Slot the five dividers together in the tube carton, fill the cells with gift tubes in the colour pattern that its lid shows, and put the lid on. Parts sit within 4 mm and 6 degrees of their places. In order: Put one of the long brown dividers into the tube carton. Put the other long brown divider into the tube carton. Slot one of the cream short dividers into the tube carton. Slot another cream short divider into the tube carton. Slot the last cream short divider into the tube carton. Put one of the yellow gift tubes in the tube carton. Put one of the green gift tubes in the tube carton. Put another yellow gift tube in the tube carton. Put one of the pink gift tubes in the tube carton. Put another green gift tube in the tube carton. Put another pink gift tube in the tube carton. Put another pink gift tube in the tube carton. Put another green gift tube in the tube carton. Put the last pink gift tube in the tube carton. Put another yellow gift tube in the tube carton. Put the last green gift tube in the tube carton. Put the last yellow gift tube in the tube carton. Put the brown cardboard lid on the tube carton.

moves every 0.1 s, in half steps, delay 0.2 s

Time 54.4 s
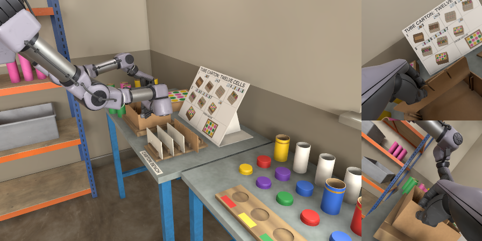C524 R452625556474582551463443574000t515538624i521553625m505553624r488543556l472540551e424567464 L454612596509599494411506455000t515459624i521446625m505446625r488457556l472460551e371565532

L503478497510502503500
L503478497508502502500
R498502508 L504478499506502502500
R498500508 L503482503
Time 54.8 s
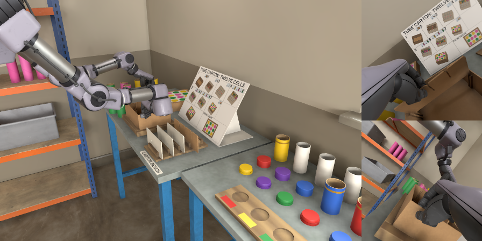C524 R452625555474582551463443574000t515538624i521553625m505553624r488543556l472540551e424567464 L454610594507600499410506457000t515459624i521446625m505446625r488457556l472460551e371566530

L503480505
L502480507502500499500
L502484507
hold
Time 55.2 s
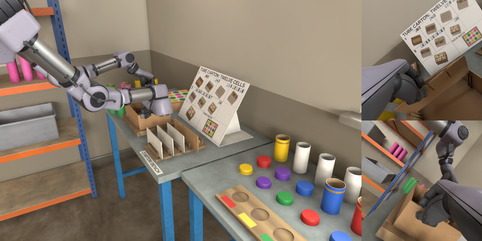C524 R452625555474582550463443574000t515538624i521552625m505553624r488543556l472540551e423567463 L454608593506600501410506457000t515460624i521446625m505447625r488457556l472460551e372566528

R499502512t504526488i499487494m500489495 L502492507500500500500t504473487i499515493m500512493
R498504514t504529486i499485493m500488494 L502498509498500499500t504471485i499516492m500513492
R497504516 L501504511497500497500t504470485i499517492m500514492
R497504518 L500508513495500496500m500513492
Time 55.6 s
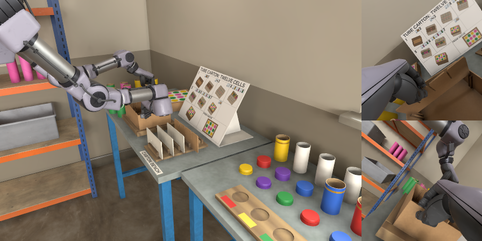C524 R452625555474582550463443574000t515539624i521552625m505553624r488543556l472540551e423567463 L454607593506600502410506458000t515460624i521447625m505447625r488457556l472460551e372566528

R494504519 L499510512494500498500
R493504523 L497512512494500498500
R490504526m500487493 L493512510496500499500
R490504528 L493512510496500499500
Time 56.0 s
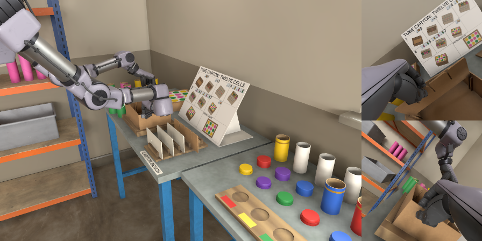C524 R453625555475583550463444574000t515539623i521552625m505552624r488543556l472540551e424566464 L455609594509600498410507457000t515459624i521447625m505448624r488457556l472460551e371565530

R489506530 L493514510
R488506532
R486506533
hold
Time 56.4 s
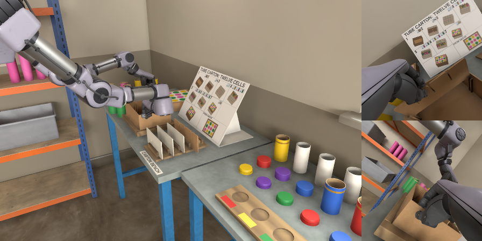C524 R453625556474583550463444574000t516538623i521551624m505551624r488543556l472540551e425565465 L456609594511599496410508457000t515459624i521447625m505448624r488457556l472460551e371565532

hold
L494504505501500504500
L498498501503500505500
L499492502505500504500
L499488502505500504500
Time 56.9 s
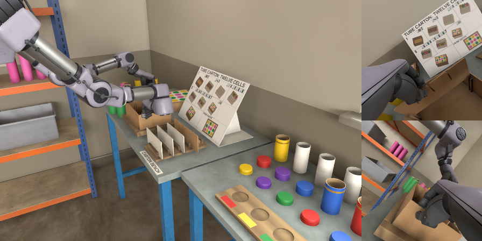C524 R453625556475583549462445574000t516537623i521550624m505551623r488543556l472540551e425565466 L455609594510599497410507457000t515459624i521447625m505448624r488457556l472460551e371565532

L501484502
L501480502503500503500
L503478503
L503476503
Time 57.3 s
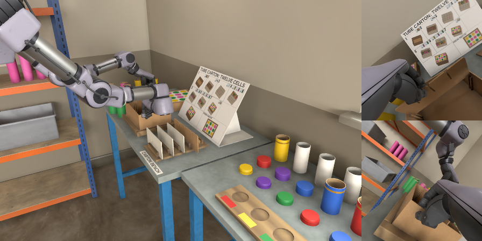C524 R453625556475583549462445574000t516537623i521550624m505551623r488543556l472540551e425565466 L455609594507600500410507457000t514459624i521446625m505447625r488457556l472460551e372565530

hold
hold
hold
hold
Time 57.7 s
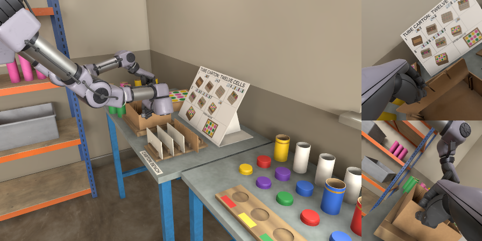C524 R453625556475583549462445574000t516537623i521550624m505551623r488543556l472540551e425565466 L455608594506600501410506457000t513458623i521446626m505446625r488457556l472460551e372565530

L504480507
L506480508
L506480508
L508478509
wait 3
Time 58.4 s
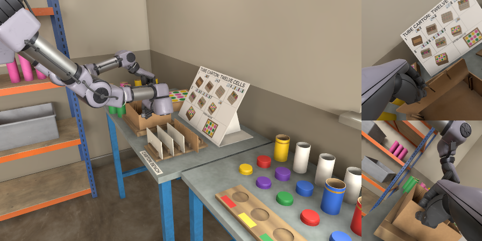C524 R453625556475583549462445574000t516537623i521550624m505551623r488543556l472540551e425565466 L456608594506600500410506457000t513458624i521446626m505446625r488457556l472460551e373564530

L508478507502500499500
L509478505
L510478503502502499500
L510478501502502499500
L511478499
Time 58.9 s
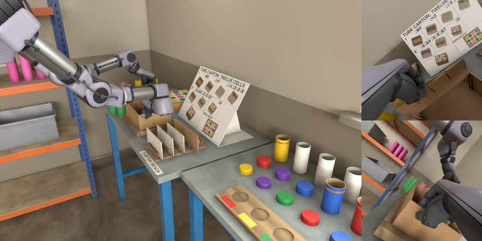C524 R453625556475583549462445574000t516537623i521550624m505551623r488543556l472540551e425565466 L456608593506600501410506457000t513459624i521446625m505447625r488457556l472460551e373564529

L511480499502500499500
hold
hold
hold
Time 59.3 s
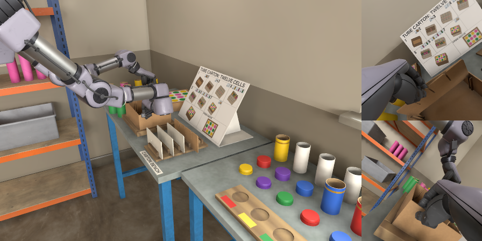C524 R453625556475583549462445574000t516537623i521550624m505550623r488543556l472540551e425565466 L456607593505600503410506457000t512459624i521446625m505447625r488457556l472460551e373564528

R483506528 L506490502
R480506525 L501500502t505477490i499513495m500511494
R479506523 L501502502t502492497i500504498m500504498
L499500502t500500499i500499500m500499500
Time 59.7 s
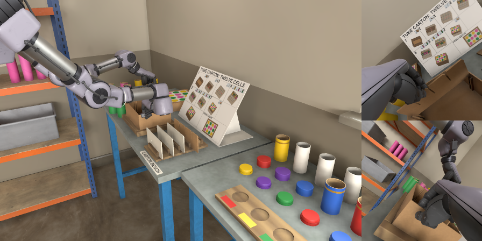C524 R453625556475583549462445574000t515537623i521550624m505550623r488543556l472540551e425565465 L456607593506600503410507457000t512459624i521446625m505447625r488457556l472460551e373564528

Lt500500499
Li500498500m500498500
Lt501499500i500498500m500498500
Lt501501500i500496500m500496500
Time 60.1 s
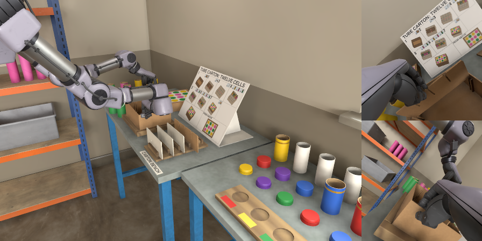C524 R452625556475583550462445574000t515537623i521550624m505551623r488543556l472540551e424566465 L457607593507600503410507457001t511463624i521446625m505446625r488457556l472460551e373565528

Lt502505500i501493500m500493500r500501503l500501502
Lt504510500i501491500m500491500r500501505l500501504
Li501492500m500492500r500501505l500501505
Lr500501505l500501505
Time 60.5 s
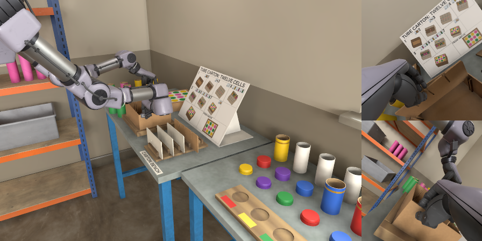C524 R452625556475583550462445574000t515537623i521550624m505551623r488543556l472540551e424566465 L457608592507600503410507458010t512465624i522440625m505441625r488458557l472461552e373565528

Lt500501500r500501505l500501504
L496498505r500501504
L505498489492500498500r500501503
L515500469485500494500
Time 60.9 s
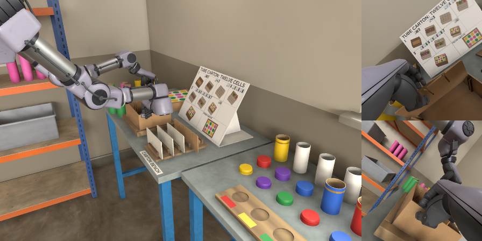C524 R452625556475583550462445574000t515537623i521550624m505550623r488543556l472540551e424566465 L457608592506600503410507458023t515472624i522434625m505434625r489459564l473462558e373565528

L521502458478500489500t501500500
L523508450476498489500
L523512450474498488500
L523516450476498491500
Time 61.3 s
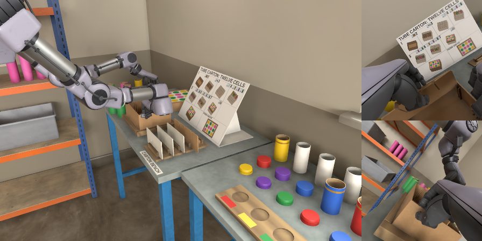C524 R452625556475583550462445574000t515537623i521550624m505550623r488543556l472540551e424566465 L461608584512599491410507457023t515472624i522434625m505434625r489460566l473462559e374565526

L518514459478498491500
L513510469483498493500
L504504487491498495500
hold
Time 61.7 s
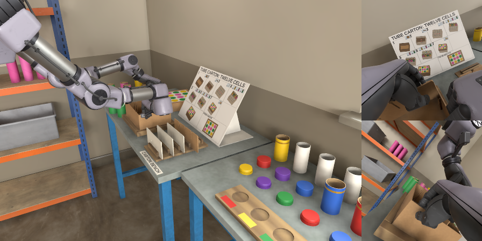C524 R452625556475583550462445574000t515537623i521550624m505550623r488543556l472540551e424566465 L467611572519595475411506454023t515472624i522434625m505434625r489460566l473462559e374565522

L495500509
Li500501500
Lt500496500i500504500m500504500
Lt500493500i499508500m500508500
Lt500498500i500501500m500500501
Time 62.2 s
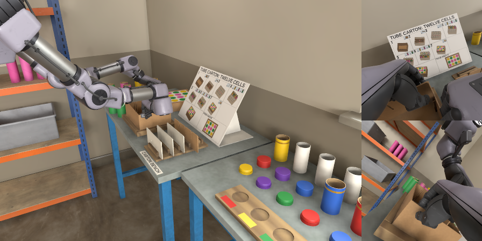C524 R452625556475583550462445574000t515537623i521550624m505550623r488543556l472540551e424566465 L468611570520594473412506453022t515472624i522434625m505434625r489460566l473462559e374565521

Lt501489497i500505498m500504498r500500498l500500499
Lt502478491i499511496m500510495r500500497l500500497
Lt503470487i499516494m500515493r500500497
Lt502479490i499511496r500500497
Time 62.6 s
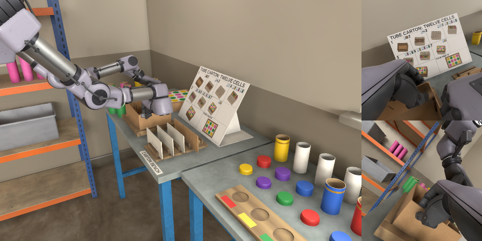C524 R452625556475583550462445574000t515537623i521550624m505550623r488543556l472540551e424566465 L468612570520594473412506453008t516463623i522440624m505439624r489460565l473462558e374565521

Lt502487495i499507498m500505499r500500497l500500498
Lt502489496i500506498m500504499l500500498
Lr500500497l500500498
Lt502486494i499509497m500507497l500499498
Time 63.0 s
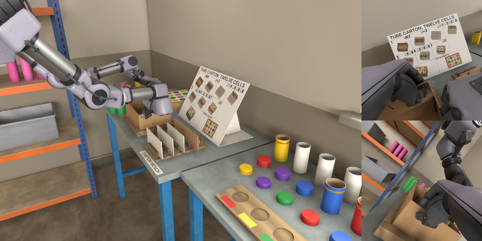C524 R452625556475583550462445574000t515537623i521550624m505550623r488543556l472540551e424566465 L468612570520594473412506453000t516457621i521444624m505444623r489460561l473462555e374565521

hold
Lr500499498l500499498
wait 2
R481510523 L497498510499500502500r500499499l500499499
R481514523 L500498513
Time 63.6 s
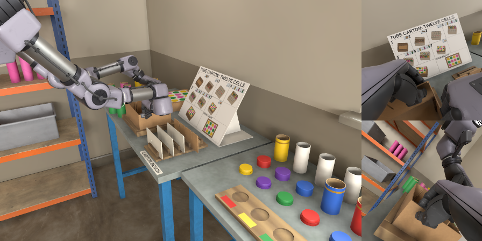C524 R452625556475583550462445574000t515537623i521550624m505550623r488543556l472540551e424566465 L468611570520594473412506453000t516457621i521444624m505444623r488459557l473461552e374565521

L504498514499500504500
L508498515499500504500t502484493i499509497m500507497r500499499
L509498517499500504500t502480491i499510496m500507497
L511498518499500504500t503475488m500507497
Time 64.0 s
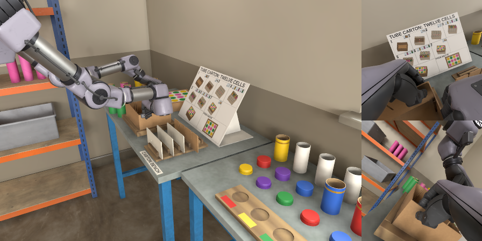C524 R453626556475583550462444574000t515537623i521550624m505551623r488543556l472540551e424566465 L468611570519594472411503454000t516459622i521446624m505446623r488458556l472460551e375564523

L513498519t504472486
L515498519501500502500t503473487i499509496m500507496
Lt503471487
hold
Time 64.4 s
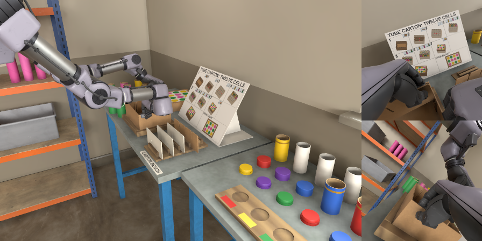C524 R452626556475583550462444574000t515537623i521550624m505551623r488543556l472540551e425566465 L469611571516594470411500454000t516463623i521450622m505450621r488457556l472460551e378562525

Li500505498m500503498
L508500515
hold
R480514525 L510500515t503468485
L514500517
L515500519
